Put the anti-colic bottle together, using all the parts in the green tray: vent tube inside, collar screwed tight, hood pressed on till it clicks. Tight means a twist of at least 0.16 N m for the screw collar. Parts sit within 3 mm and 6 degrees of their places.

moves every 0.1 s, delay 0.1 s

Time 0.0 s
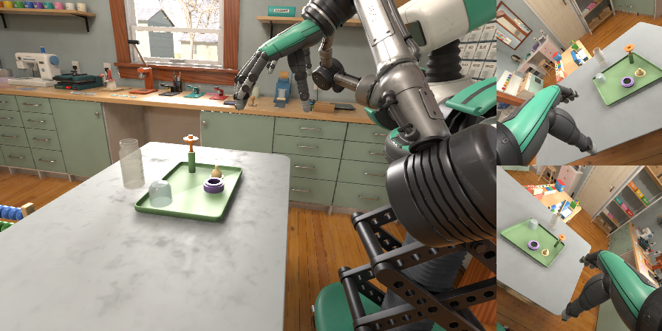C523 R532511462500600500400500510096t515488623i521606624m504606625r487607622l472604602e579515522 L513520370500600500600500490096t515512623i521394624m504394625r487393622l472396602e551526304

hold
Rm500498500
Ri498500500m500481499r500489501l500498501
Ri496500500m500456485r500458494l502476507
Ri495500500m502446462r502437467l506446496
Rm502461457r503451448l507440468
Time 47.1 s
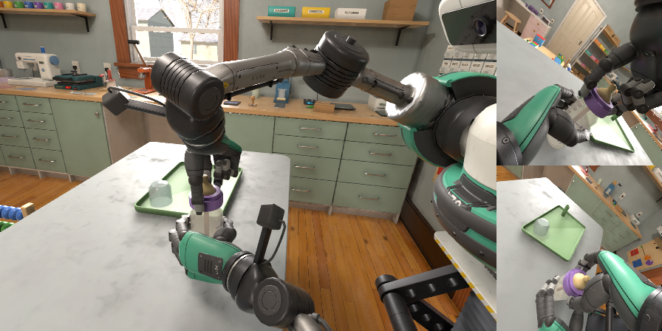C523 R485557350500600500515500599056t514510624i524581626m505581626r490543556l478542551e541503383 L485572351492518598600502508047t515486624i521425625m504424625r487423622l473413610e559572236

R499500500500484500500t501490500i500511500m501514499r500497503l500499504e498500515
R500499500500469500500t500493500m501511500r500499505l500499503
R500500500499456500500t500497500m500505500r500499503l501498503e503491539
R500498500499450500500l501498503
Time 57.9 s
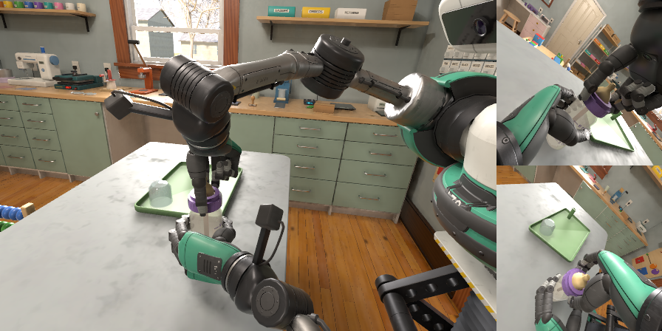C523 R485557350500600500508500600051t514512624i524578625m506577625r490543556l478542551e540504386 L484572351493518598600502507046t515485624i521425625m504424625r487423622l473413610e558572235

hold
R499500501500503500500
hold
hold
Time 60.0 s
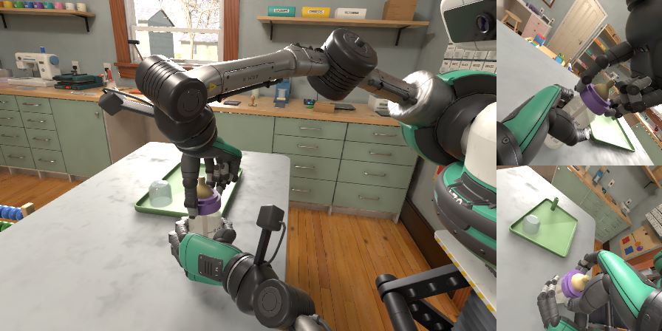C523 R485557349500600500530500595060t517505624i523581626m506580625r490542556l478542551e542503377 L485572350492518598600501508046t515484624i520423625m504423624r487421621l472409608e559571235

R502500496500482500500t498495500r500499504l500499503e497498513 L502498492t500512500r500490500l500491496
R502499497500472500500t499501500l501498504e496500528 L502498493i500496500l500495498
R500500499500460500500m501501500r500500502e498496537 L501500495l499498499
R500498500500454501500l501499503 L500500497l500502501
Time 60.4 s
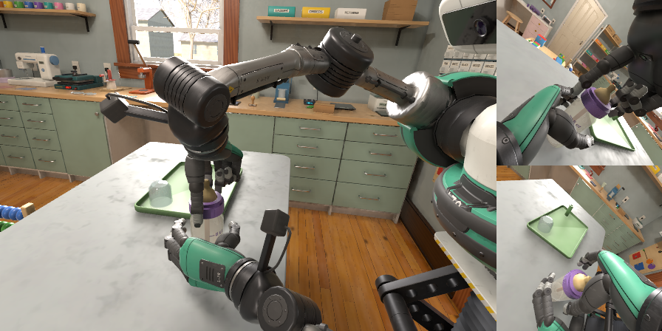C523 R486558347500600500504500600082t515497624i523594626m506594625r490541561l478540556e542502383 L486571347492518598600501508076t515499624i520408625m504408625r487408621l472398603e561570232

R502499500500469500500r500500502 Ll500502501
R502500499500489500500r500500502 Ll500502501
Rr500500502l500500501 Ll500501501
R499500500r500500502 Ll500502501
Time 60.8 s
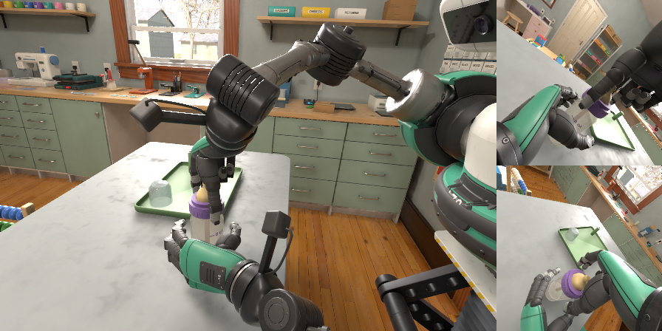C523 R486557347500600500460500592081t516499624i523594626m507594625r490540564l479539559e542498393 L486571347492518598600501508076t515499624i521408625m504408625r487408621l473402606e561569232

Ll500502501
Rr500500501 Ll500503501
R501499501 L501499500l500502501
L501500500
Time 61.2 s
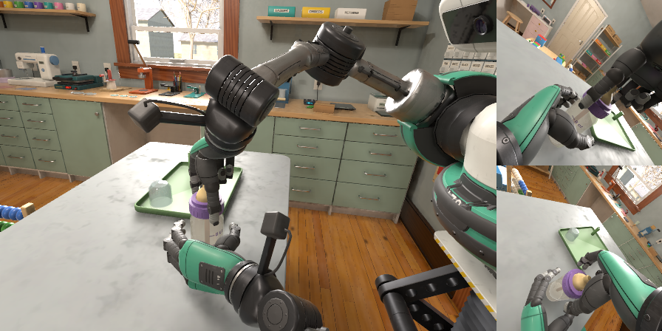C523 R486557347500600500461500592081t516499624i523594626m507594625r490540566l478539560e542498393 L486572346492518598600501508076t515499624i521408625m504408625r487408621l473405607e561569232

hold
hold
hold
Rt499506500i500496500m500495500 L500499499t500493500i500506500m500505500r500506500l500504502
R500499499 L499499499
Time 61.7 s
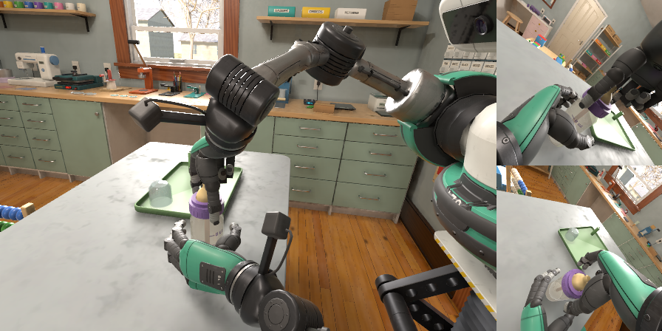C523 R486557347500600500461500592080t515499624i523594626m507594625r490540566l478539560e542498393 L486572346492518598600501508076t515499624i521408625m504408625r487408621l472406607e561569232

Rt500506500m500495500 Lt500494500i500506500m500505500r500506500l500504501
R500500499t500505500i501496500m500495500 Lt500494500i500506500m500505500r500506500l500506501
Rt500505500m500495500 L500500500t500495500i500506500m500505500r500505500l500506500
R500500500500501500500t500505500i500496500m500495500 L500501500t500495500i501505500m500505500r500505500l500505500
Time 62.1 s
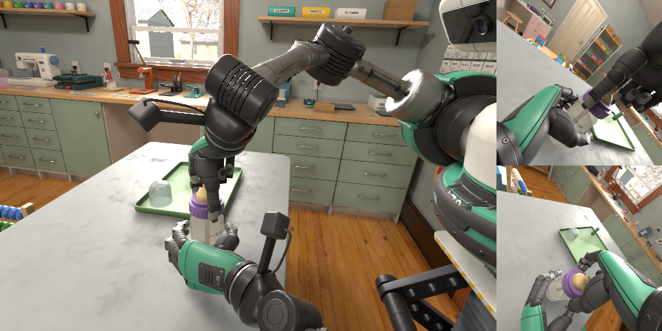C523 R486557346500600500461500592066t515507624i524588626m507587625r490540566l478539560e542498393 L486571346492518598600501508059t515490624i520417625m504416625r487416621l473414609e561569232

R500500500500504500500t500505500i500496500m500495500 Lt500495500i501505500m500505500r500505500l500504500
R500500499500507500500t500505500i500496500m500495500e497508496 L500500499t500500501i500505500m499505500r500505500l500505500
R501500499500508500500t500499500i500496500m500495500 Lt500501500i499500500m499505500r500500501l500505500
R501500500500508500500i500496500m500495500e496509497 Lt500486499i500505500m500502500r500501500l500504500
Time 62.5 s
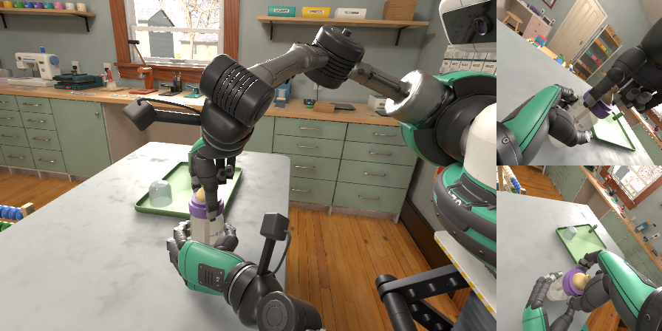C523 R486557346500600500468500595056t514511624i524583626m507581625r490540566l478539560e542500392 L485572346492518598600501508054t515490625i521421625m504421626r487421621l473420609e561569232

R500499501500507500500i500495500m499500500 Lt501470494i500512498m500504498r500503500
R500500501500506500500i500495500m500501500e497509498 Lt503460489i500519496m501508497r500505499
Rt500501500i500495500 Lt502464490m500510497
R501500500500501500500i500499500m500499500 Lt502464490i499522496m500513498r501506499l500503500
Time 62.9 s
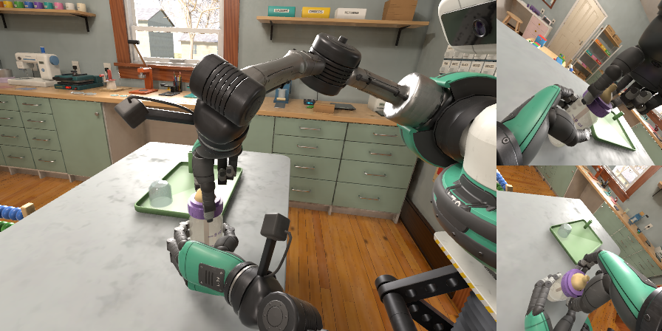C523 R486557346500600500477500597056t515508624i524578626m506580625r490540566l478539560e541503391 L486572346492518598600501508049t516484624i521421625m504420625r487420622l473423609e561569231

Rt501516499i499494499m500493498r500500499l501501499 Ll500502500
Rt502530495i498487497m499486496r500500497l501500497 Li499522495l500502500
R500500500t503539491i498480496m499483495l501500497 Lt502463489m501512497
Ri498480496r500500497l501500497
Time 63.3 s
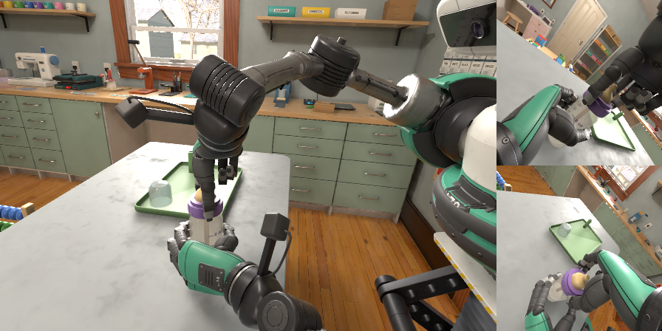C523 R486557346500600500477500597051t515512624i524578625m506577624r490540564l479539558e540504391 L486572346492518598600501508048t516485624i521422625m504421626r488420622l472424609e561570231

R500500500500502500500t503538490i498478495m500483495r500500497l501500497
R501499500500506500500
R501499500500509500500r500500497l500500498
R500500500500510500500
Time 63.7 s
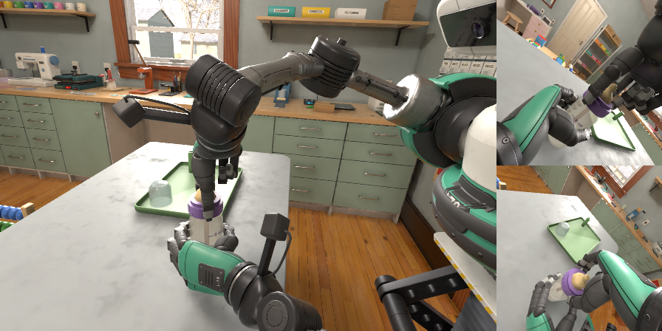C523 R486557346500600500483500599050t514512624i525577625m506576625r490540560l479539554e540504390 L486572346492518598600501508048t516485624i521422625m504421626r488420622l472424609e561570231

R500500500500507500500t505538490r500501497l500501498
hold
Rt509538490m500482495
R501499501500501500500r500501499l500501499
hold
R500500500t504520497i498489498m499491498
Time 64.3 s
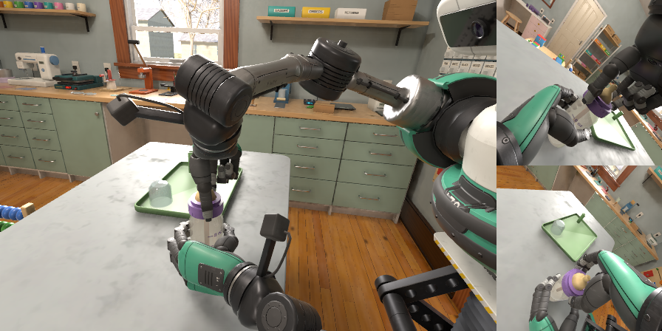C523 R486557346500600500490500600049t512512624i525576625m507577625r490541557l479540552e540505388 L486572346492518598600502508048t516485624i521422625m504421626r488420622l472424609e561569231

Rt499500500i499500500m499500500r500499500l500499501
R500500500500500500500t500499500i500501500m500501500
R500499500500499500500t500499500i500502500m500502500
Rt501499500i500502500m500502500
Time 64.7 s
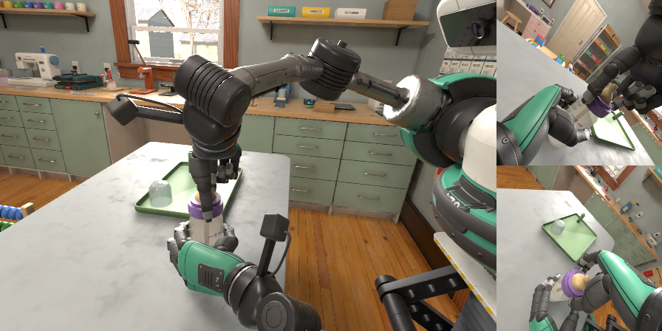C523 R486557346500600500490500600053t511509624i525578625m506578625r490541557l478540552e540505388 L485572346492518598600502508048t516485624i521422625m504421625r488420622l472424609e561569231

R500500500500499500500t500499500i500503500m500503500
R501500500t502494500i499508500m500508500r500500502l501500502
R501499500500499500500t503491500i499512500m500513500r500501505l501499504
R500491500500496500500i499511500m500511500r500500505l500499503
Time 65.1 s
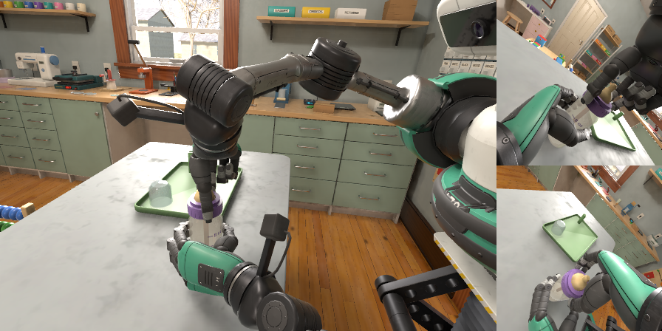C523 R486557346500600500489500599060t511507624i525582626m507582625r490540558l478540553e540505388 L485572346492518598600501508048t516485624i521422625m504421625r488420622l472424609e561570231

R500481500500491500500t502496500
R499470503500485500500t501499500r500500502l500500502
R495461509500480500500i499501500r500500502e511472515
R488464519500476500500e513472524 Lt501463490r500506499l501502500
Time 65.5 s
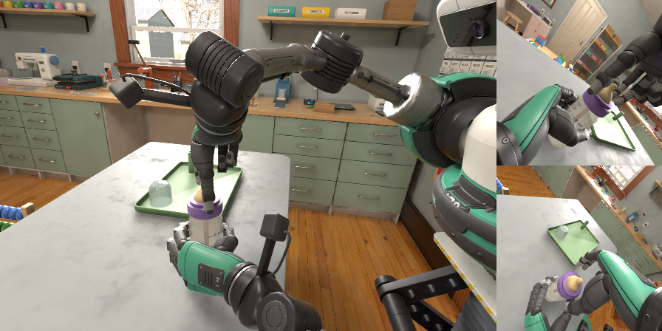C523 R486550347500600500476500597078t514500624i524593626m507593625r490541563l478539556e542501391 L485572346492518598600501508048t516485624i521422625m504421625r488420622l472424609e561570231

R479478531500475500500r500500502l501500502e510483532
R473494539500476500500
R471504541500477500500
R471512541500477500500l500500501
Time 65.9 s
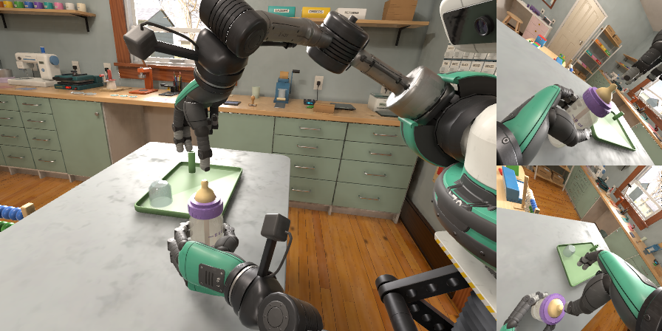C523 R477540358500600500443500582079t515500624i523594626m507593625r491541565l479539559e546493403 L486572346492518598600501508048t516485624i521422625m504422625r487421621l473424609e561569231

R473518540500477501500
R474522540500477501500e506520538
R474525538499478501500
R474528537499478500500
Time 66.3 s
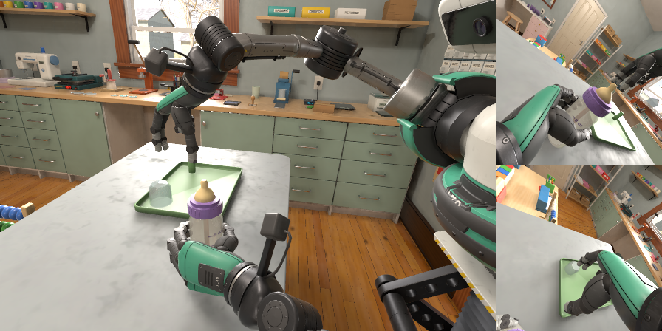C523 R465547376500600501419500558079t515500624i523594626m507593625r491541565l479539560e548499420 L486572346492518598600501508048t516485624i521422625m504422625r487421621l473425609e561569231

R475528537500478500500
R476529536500478501500 Lt500463489
R476529533499478501500
R480527527499481501500
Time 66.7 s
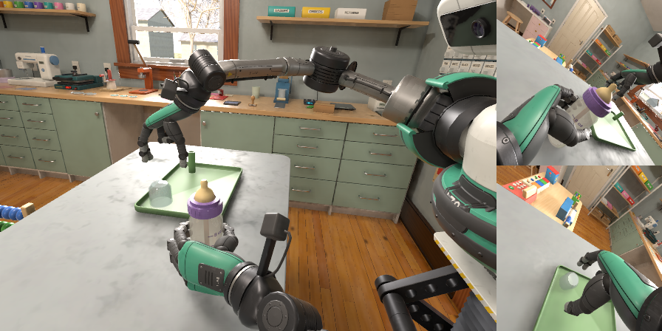C523 R454558391501600500404500528079t515500624i523594626m507593625r491541565l479539560e550508430 L485572346492518598600501508048t516485624i521422625m504422625r487421621l473425609e561569231

R487524518500485501500
R493517508500490501500
R497508502
hold
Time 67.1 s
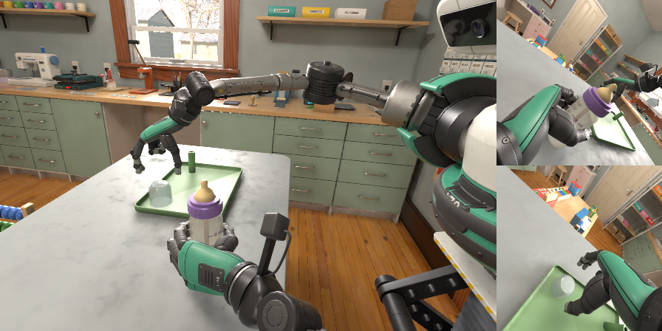C523 R448568399500600500400500505079t515500624i523594626m507593625r491541565l479539560e550516433 L485572346492518598600501508048t516485624i521422625m504422625r487421621l473425609e561569231

hold
R501501500
hold
R501505499t500502500i500499500m500499500
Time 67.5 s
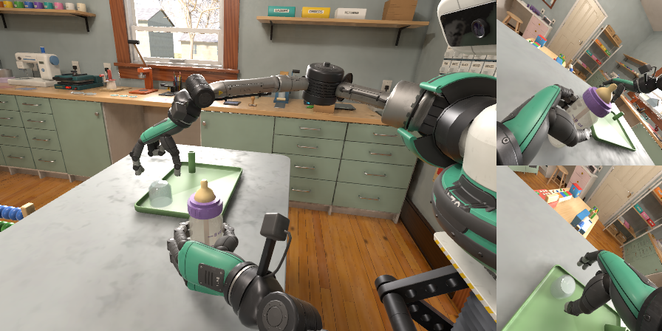C523 R448569399500600500400500505079t515500624i523594626m507593625r491541565l479539560e550516433 L485572346492518598600501508048t516485624i521422625m504422625r487421621l473425609e561569231

R502512497
R502519496
R502522497
R502522498
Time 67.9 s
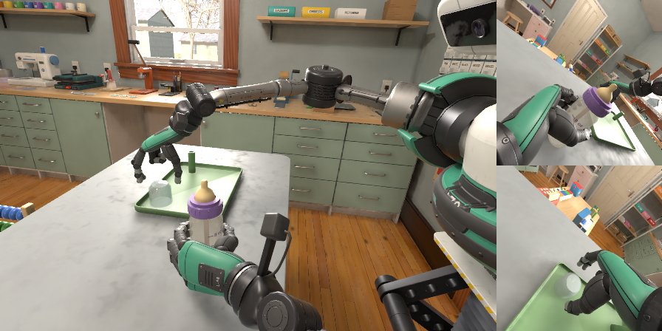C523 R449575398500600500400500505076t515501624i523593626m507592625r491541565l479539560e550518433 L485572346492518598600501508048t516485624i521422625m504422625r487421621l473425609e561569231

R501519499
R500512500
hold
Lt499463489r500505500l499501500
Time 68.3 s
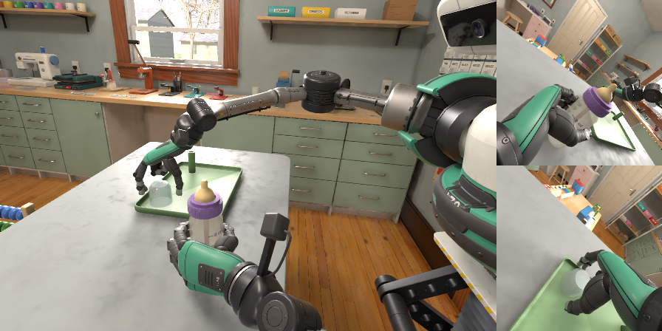C523 R449582398500600500400500505076t515501624i523593626m507592625r491541565l479539560e550521433 L485572346492518598600501508048t516485624i521422625m504422625r487421621l473425609e561569231

hold
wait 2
R500500500
R499500500
hold
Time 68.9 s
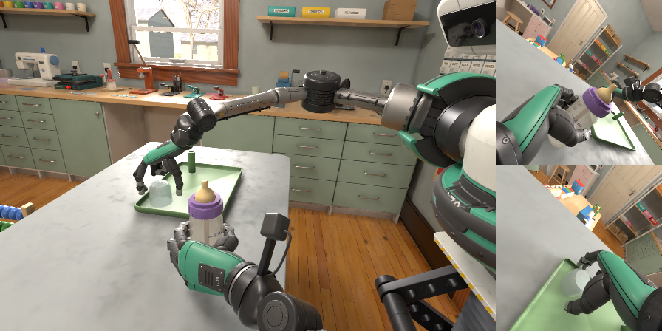C523 R449582398500600500400500505076t515501624i523593626m507592625r491541565l479539560e550521433 L485572346492518598600501508048t515485624i521422625m504421625r487420622l472424609e561569231

R500500499
hold
hold
Rt500504500i500498500m500497500
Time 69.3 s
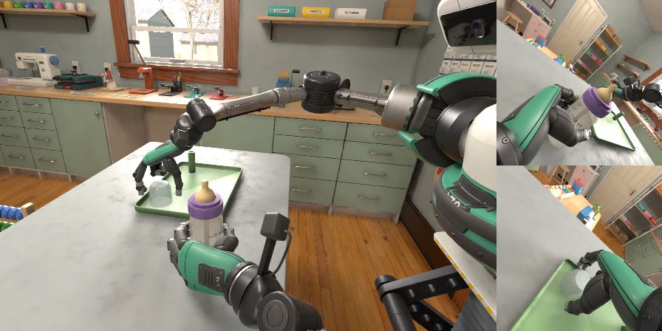C523 R449582398500600500400500505076t515501624i523593626m507592625r491541565l479539560e550521433 L485572346492518598600501508048t515485624i521422625m504421625r487420622l472424609e561569231

Rt500506500i500496500m500495500
Rt500506500i500496500m500495500
Rt500506500i500496500m500495500
Rt500505500i500496500m500495500 Ll501502500
Rt500505500i500496500m500495500
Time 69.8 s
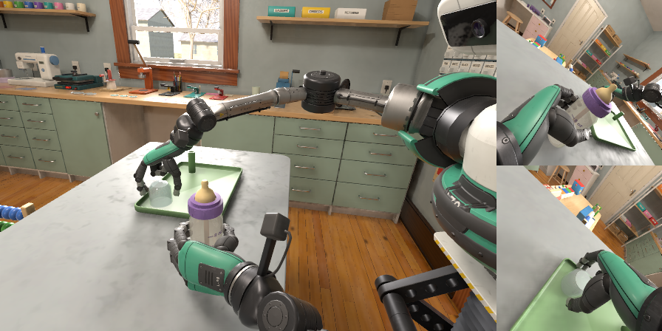C523 R449582398500600500400500505064t515508624i523588625m507586625r491541565l479539560e550521433 L485572346492518598600501508048t515485624i521422625m504421625r487420622l472424609e561569231

Rt500504500i500495500m500495500
Rt500504500i500495500m500495500
Rt500504500i500495500m500495500
Rt500499500i500495500m500501500
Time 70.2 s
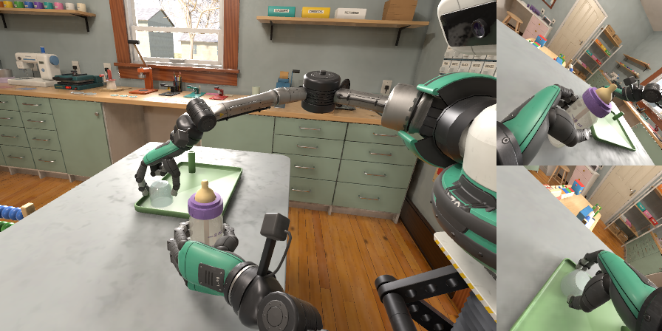C523 R449582398500600500400500505053t515513624i523582625m506580625r491541565l479539560e550521433 L485572346492518598600501508048t515485624i521422625m504421625r487420622l472424609e561569231

Ri500495500m500501500
Ri500495500
Rt500507500i500498500m500497500
R500498500t501522497i499493499m500490498r500500498l500501498
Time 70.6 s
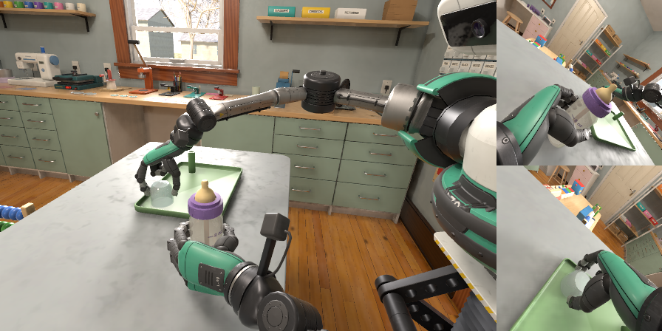C523 R449582398500600500400500505053t515511624i523577626m506581625r491541565l479539560e550521433 L485572346492518598600501508048t515485624i521422625m504421625r487420622l472424609e561569231

R500495500t503535492i499486497m499484496r499500497l501500497
R500488500t503535490i499483496m499483495l501500497
R500480500t503536490i498480496m499481495r500500497l501500497
R501476500r500500497
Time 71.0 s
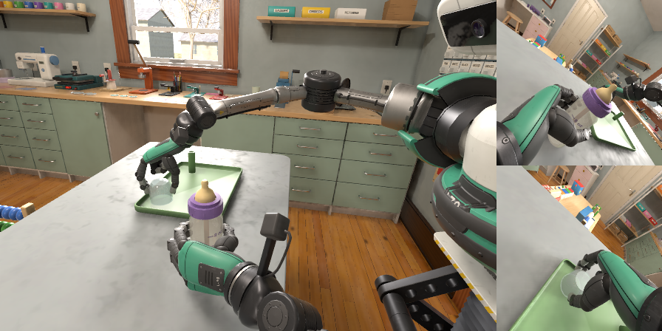C523 R449579398500600500400500505047t515516624i524577625m506579625r490541563l479539557e550520433 L485572346492518598600501508048t515485624i521422625m504422625r487420622l472424609e561569231

R501476500l500500498
R500485500r500500497l500500498
hold
R500500500r500501497l500501498
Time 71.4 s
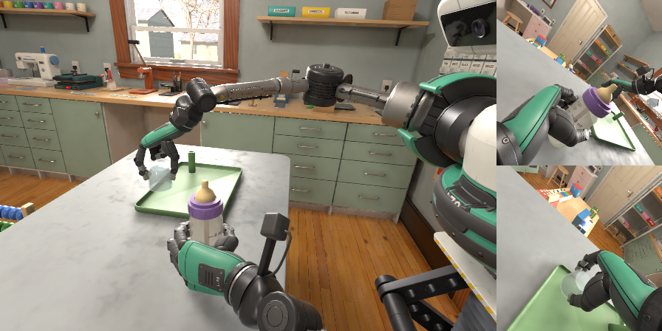C523 R449570398499600500400499505047t515515624i523576626m505578625r490540560l479539554e551517433 L486572346492518598600501508048t515485624i521422625m504421625r487420622l472424609e561569231

hold
R500497500500499500500
R502487496500497500500r500501499l500501499
R505475490500496500500
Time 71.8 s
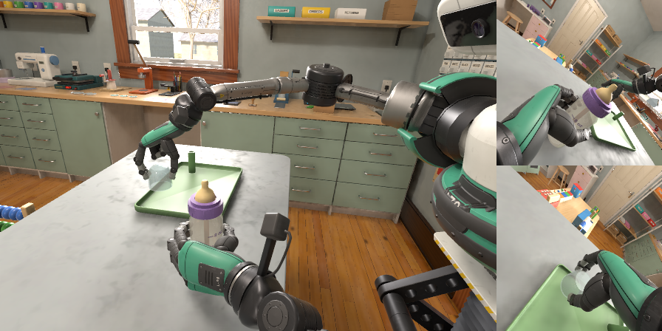C523 R449570397500600500400500504047t515515624i523576626m505578625r490541557l479540552e551517433 L485572346492518598600501508048t515485624i521422625m504422625r487420622l472424609e561569231

R512468479500494499500
R520466469500492499500m501482495r499501499l500501499e506482501
R525467464500492500500e506481501
R527467462499492500500e505483500
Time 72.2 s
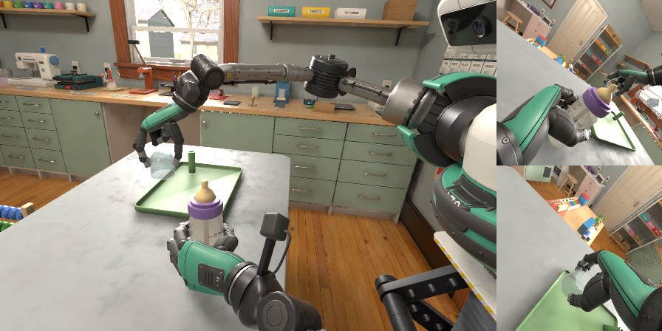C523 R455556387500600500400500494047t515515624i524576626m506578625r490542556l478542551e552512434 L485572346492518598600501508048t515485624i521422625m504421625r487420622l472424609e561569231

R527468463499492499500e504483498
R526468464500492499500e503483495 Lr501506499l499502500
R526471463500492499500
R527474461500492499500
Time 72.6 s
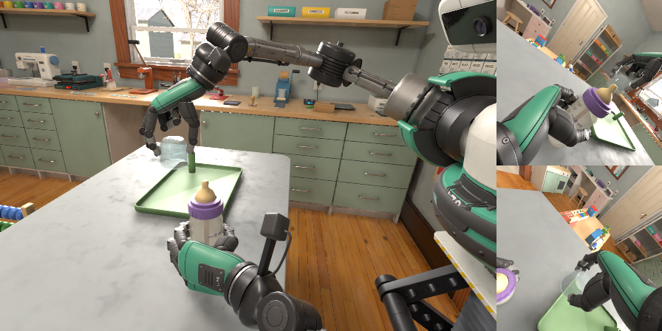C523 R467543372500600500402500482047t515515624i524576626m507578625r490543556l478542551e554504433 L485572346492518598600501508048t515485624i521422625m504422625r487420622l472424609e561569231

R527480459500492499500
R527486458500492499500
R526495459499492499500
R523501462499493500500
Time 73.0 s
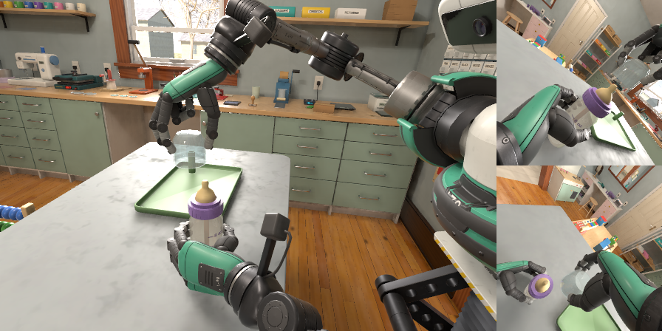C523 R479535354501600500404501471047t515515624i524576626m507578625r490543556l478542551e553499429 L485572346492518598600501508048t515485624i521422625m504422625r487420622l472424609e561569231

R516510474500496500500
R510517486500498499500
R504519495
R500516499
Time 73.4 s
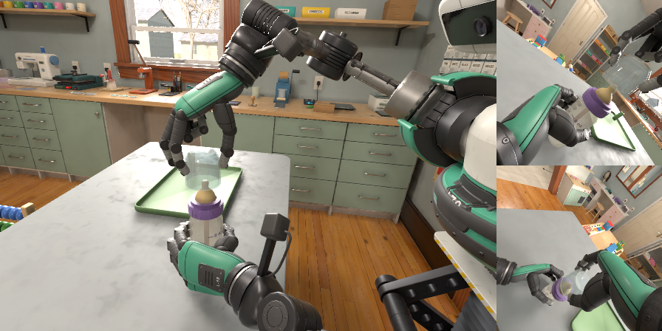C523 R485540344502600500406501466047t515515624i524576626m507578625r490543556l478542551e552499426 L485572346492518598600501508048t515485624i521422625m504422625r487420622l472424609e561569231

R500509500
hold
R500500501 Lt501463490r500506499l501503500
hold
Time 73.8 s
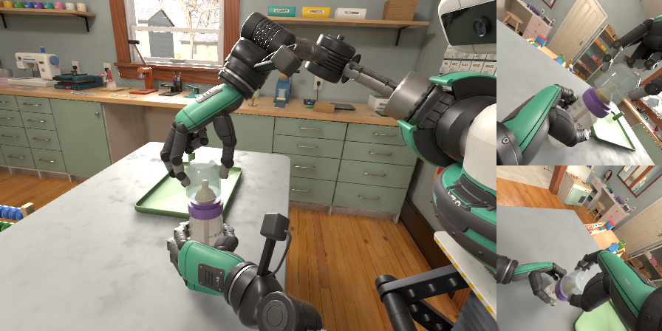C523 R485543344502600500406502465047t515515624i524576626m507578625r490543556l478542551e551501426 L485572346492518598600501508048t515485624i521422625m504422625r487420622l472424609e561569231

Rt504537489
hold
R501501500
R502504501
R502506501
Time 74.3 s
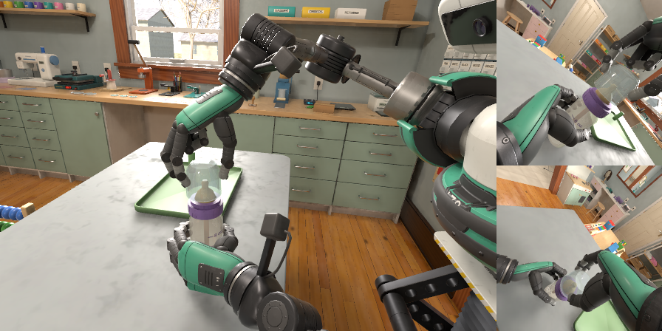C523 R485544344502600500406502466047t515516624i524576626m507578625r490543556l478542551e551501426 L485572346492518598600501508048t515485624i521422625m504422625r487421622l472425609e561569231

R502507501
R501508501
R500508501
R499507500
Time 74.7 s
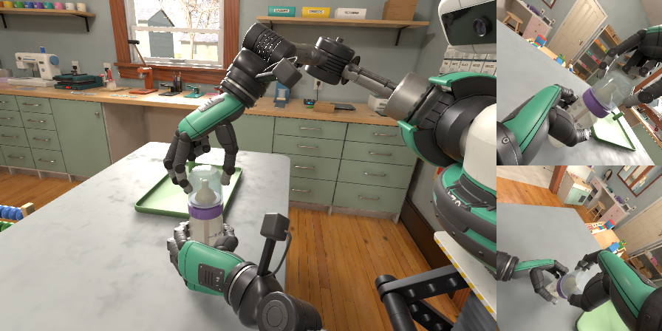C523 R486547345502600500406501466047t515516624i524576626m507578625r490543556l478542551e551502427 L485572346492518598600501508048t515485624i521422625m504422625r487421622l472425609e561569231

R500507500
R500507500500500500500
hold
R499505501
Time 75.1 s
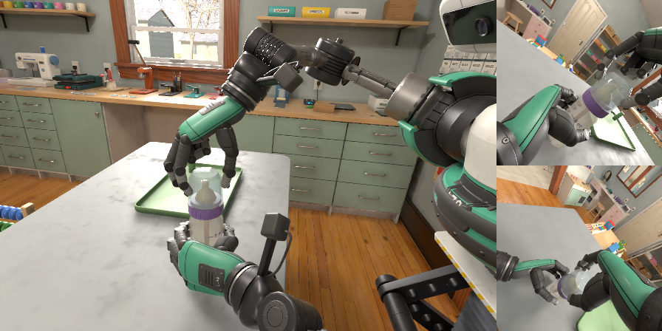C523 R486548344501600499406500465047t515515624i524576626m507578625r490543556l478542551e551503428 L486572346492518598600502508048t515485624i521422625m504422625r487421622l472425609e561569231

R500502500e501498500
R500499500e501496499
R500497500
R500497501
hold
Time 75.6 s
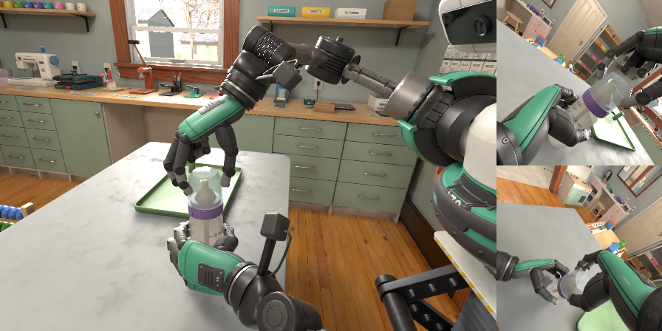C523 R486547345501600499406501465047t515516624i524576626m507578625r490543556l478542551e551501427 L485572346492518598600501508048t515485624i521422625m504422625r487421622l472425609e561569231

hold
hold
R501499499t502519497i499490498m500491498 Lt500480497i500511499m500506499r500503500l500501500
R501501499t500499500i500499500m500499500 L500500499t499500500i500501500m500501500r500501500l500499500
Ri500501500m500501500 Lt500501500i500499500m500499500r500499500
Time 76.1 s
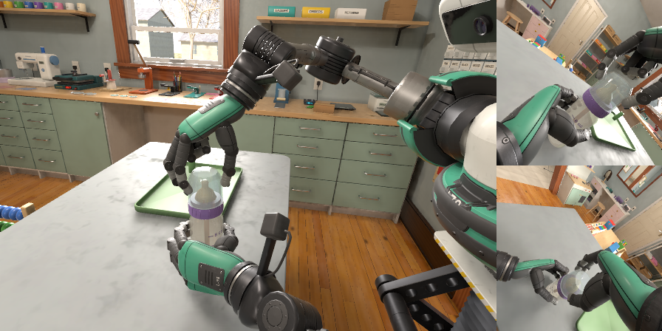C523 R486547345501600499406501465048t515515624i524576626m507579625r490543556l478542551e551502428 L485572346492518598600501508049t515486624i521422625m504421625r487421622l472425609e561569231

Rt500499500i500502500m500502500 L500499500t500501500i500498500m500498500r500498500l500498500
Rt500499500i500503500m500502500 Li500498500m500497500r500497500l500497500
Ri500503500m500503500 Lt500501500i500497500m500497500r500497500l500497500
R500499500t500493500i499507500m500508500r500500503l501499503 Lt500508500i500492500m500492500r500492500l500488500
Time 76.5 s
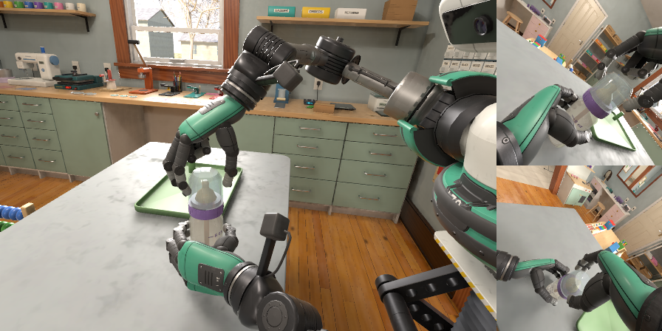C523 R486548344501600499406501465053t515512625i524579626m507581625r490543556l478542551e551502428 L485572346492518598600501508055t515489624i521420625m504419626r487418622l472422609e561569231

R500496500t500489500i499512500m500512500r500499503l500499503 L501499500t500512500i500487500m500488500r500488500l500488499
R500486501t500488500i500513500m500513500r500498507l501498506 L502498494t500514500i500484500m500485500r500485500l500488497
R501474501m500507500r500499504l500499503 L502498486t500513500i500485500m500486500r501488500l500488495
R505464503t500497500m500501500r500500504l500500503 L503496475i500493500m500492500r500492500
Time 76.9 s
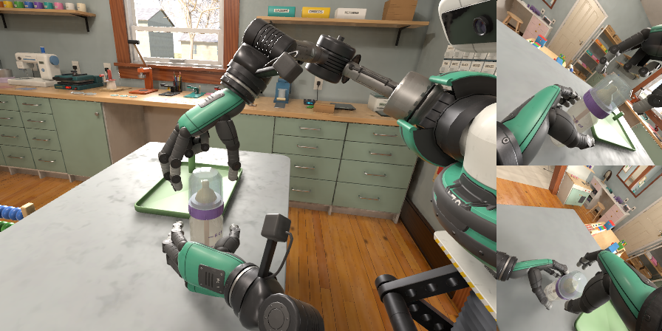C523 R486544345501600499406501466079t515500625i524593626m507595626r490541561l478540556e552501427 L486571344492518598600501508085t515503625i521403626m504404626r487403622l473409609e562568231

R512460505r500500502l500500502 L504494467i500498500l499493497
R525467511r500500502 L504493462l500497499
R535477514r500500502 L504492463
R532486513l501500501e519492518 L504493470
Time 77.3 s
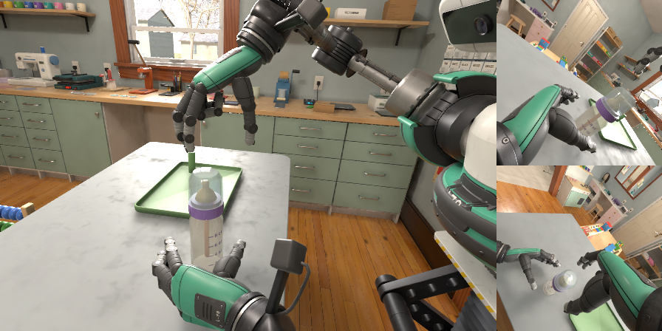C523 R493529348501600499406501465081t515499625i524595626m507594626r490541564l478540558e556496430 L487569329491518598600501508095t515509624i521398625m504398626r487398622l472400605e569559221

R523493510 L503495478
R512497505r500499501 L501498488
Rl500499501
hold
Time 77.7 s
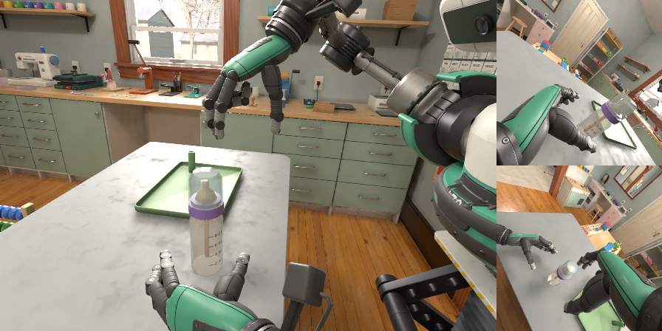C523 R502526351501600499406501466081t515499625i524595626m507594626r490540566l479540559e562494436 L488567322492518598600501508095t515509624i521398625m504398626r487397622l473400605e574551216

L500499500
hold
hold
hold
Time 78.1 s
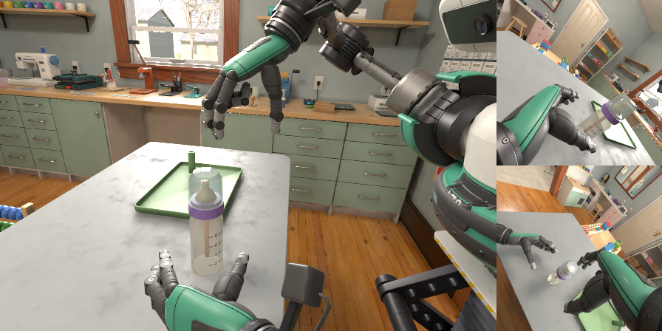C523 R502526351501600499406501465081t515499625i524595626m507594626r490540566l478539560e562494436 L488567322492518598600501508095t515509624i521398625m504398626r487397622l473400605e574551216

hold
L500500500
L500500500
hold
